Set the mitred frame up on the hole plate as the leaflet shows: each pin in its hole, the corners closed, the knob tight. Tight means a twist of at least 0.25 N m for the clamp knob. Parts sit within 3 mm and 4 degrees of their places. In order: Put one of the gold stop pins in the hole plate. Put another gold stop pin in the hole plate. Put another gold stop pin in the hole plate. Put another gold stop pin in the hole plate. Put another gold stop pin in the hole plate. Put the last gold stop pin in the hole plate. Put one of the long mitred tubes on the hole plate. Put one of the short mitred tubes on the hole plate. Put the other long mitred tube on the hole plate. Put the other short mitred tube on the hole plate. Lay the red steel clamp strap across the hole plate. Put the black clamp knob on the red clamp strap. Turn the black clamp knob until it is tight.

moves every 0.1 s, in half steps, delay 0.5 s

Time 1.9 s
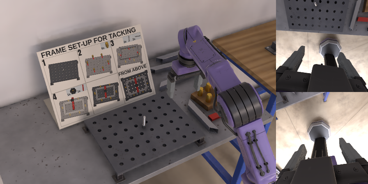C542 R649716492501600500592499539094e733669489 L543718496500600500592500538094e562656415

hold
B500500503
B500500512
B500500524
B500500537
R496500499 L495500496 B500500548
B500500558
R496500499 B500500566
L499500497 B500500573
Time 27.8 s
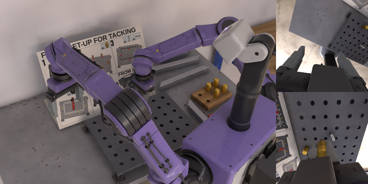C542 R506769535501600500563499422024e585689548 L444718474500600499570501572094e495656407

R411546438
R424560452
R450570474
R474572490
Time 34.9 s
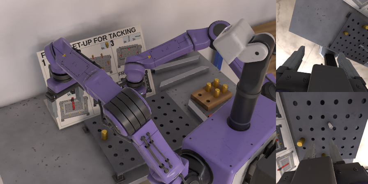C542 R501770529499600499563500422038e578691546 L444718474500600500570500572094e495656407

R621504570
R620504572
R618506571
R617506569
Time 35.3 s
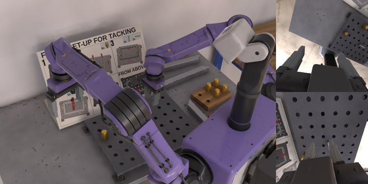C542 R520770540499600499563500422038e597689554 L444718474500600500570500572094e495656407

R617502569
R618500567
R619500567
R620502566
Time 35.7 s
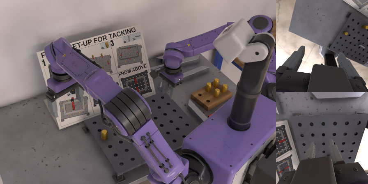C542 R540770551499600499563500422038e618691557 L444718474500600500570500572094e495656407

R620504566
R618508565
R617518562e577646453
R615530562
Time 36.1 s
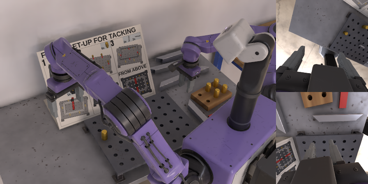C542 R559770563499600499563500422038e639696555 L444718474500600500570500572094e495656407

R612550558
R603566554
R573586538
R542598523
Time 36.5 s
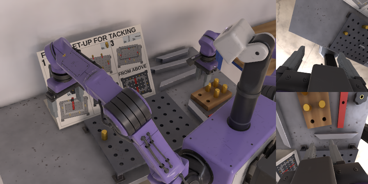C542 R578771574499600499563500422038e658712549 L444718474500600500570500572094e495656407

R520600510
R509590506
R506574500
R505558498
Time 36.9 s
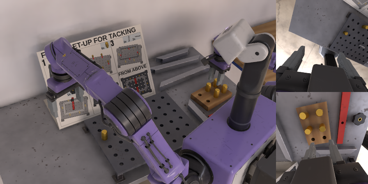C542 R595778583499600499563500422038e667733540 L444718474500600500570500572094e495656407

R503542497e499518493
R501530498
R500518500
hold
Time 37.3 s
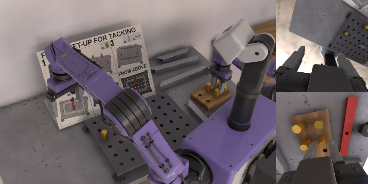C542 R599794585500600499563499422038e668737537 L444718474500600500570500572094e495656407

hold
R501500498500500500462
hold
hold
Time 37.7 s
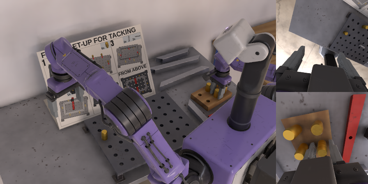C542 R599801585500600499563499422038e668740536 L444718474500600500570501572094e495656407

hold
hold
hold
R500490500
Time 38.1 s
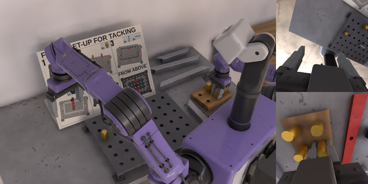C542 R599802585500600499563499422024e668740536 L444718474500600499570500572094e495656407

R502480501
R501466503
R499452502
R499434502
R498420499
R494406489
R484400476
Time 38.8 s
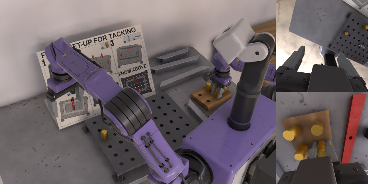C542 R599800585500600499563499422024e668740536 L444718474500600499570500572094e495656407

R464400455
R443408438
R427426423
R419448418
